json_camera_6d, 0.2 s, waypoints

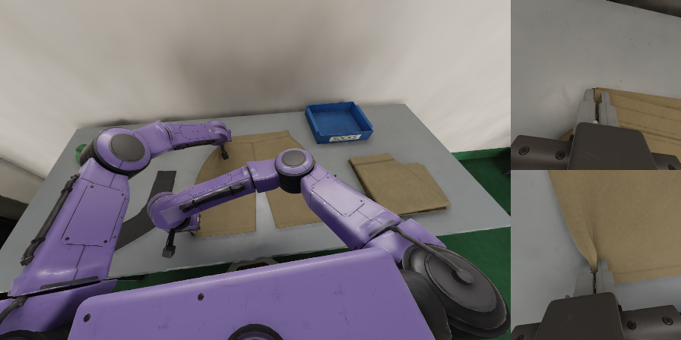R -222 212 606, 0 54 84, 99 -10 7, 7. L -159 -154 833, -7 -10 99, 99 -10 6, 8. Base. Head -9 57. Camera 1439, 0 -54 -84
{"right": {"position": [-0.222, 0.212, 0.606], "rotation": [-0.122, -0.838, 0.532, 0.993, -0.103, 0.065], "gripper": 0.007}, "left": {"position": [-0.159, -0.154, 0.833], "rotation": [-0.093, -0.990, -0.101, 0.993, -0.100, 0.061], "gripper": 0.008}, "base": [0.000, 0.000, 0.000], "head": [-0.151, 1.001]}

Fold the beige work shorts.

{"right": {"position": [-0.222, 0.213, 0.609], "rotation": [-0.121, -0.837, 0.534, 0.993, -0.103, 0.063], "gripper": 0.005}, "left": {"position": [-0.155, -0.154, 0.836], "rotation": [-0.095, -0.990, -0.100, 0.993, -0.102, 0.061], "gripper": 0.004}, "base": [0.000, 0.000, -0.001], "head": [-0.150, 1.001]}
